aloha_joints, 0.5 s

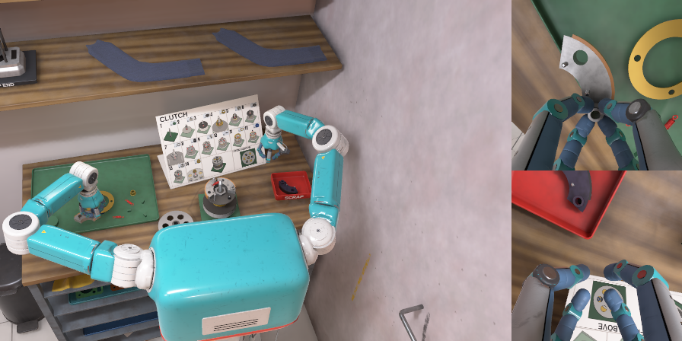R joints 106 47 -118 69 125 -66 -41, 576 -269 127, 0 1 -100, 34 94 1, 24, tips 0 -19 123, 19 0 123, 0 19 123, -19 0 123. L joints 61 82 -64 106 -90 80 61, 430 405 84, -1 0 -100, 92 39 -1, 10, tips 0 12 123, 13 0 123, 0 -12 123, -11 0 122. Torso joints 412. Base. Camera -672 176 1555, 63 -20 -75, -21 -97 9
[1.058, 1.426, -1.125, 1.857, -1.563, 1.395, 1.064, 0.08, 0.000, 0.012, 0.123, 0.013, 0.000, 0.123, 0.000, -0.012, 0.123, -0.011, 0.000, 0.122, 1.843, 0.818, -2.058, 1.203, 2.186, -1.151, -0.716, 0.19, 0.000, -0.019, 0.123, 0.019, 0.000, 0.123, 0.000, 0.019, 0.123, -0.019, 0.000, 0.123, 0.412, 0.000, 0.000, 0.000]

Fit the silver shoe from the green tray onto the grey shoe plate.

[1.201, 1.282, -1.083, 2.016, -1.539, 1.549, 0.685, 0.00, 0.000, -0.001, 0.116, -0.005, 0.000, 0.112, 0.001, 0.005, 0.114, 0.003, 0.000, 0.114, 1.843, 0.819, -2.058, 1.204, 2.186, -1.151, -0.715, 0.20, 0.000, -0.018, 0.123, 0.018, 0.000, 0.123, 0.000, 0.019, 0.123, -0.019, 0.000, 0.123, 0.412, 0.000, 0.000, 0.000]
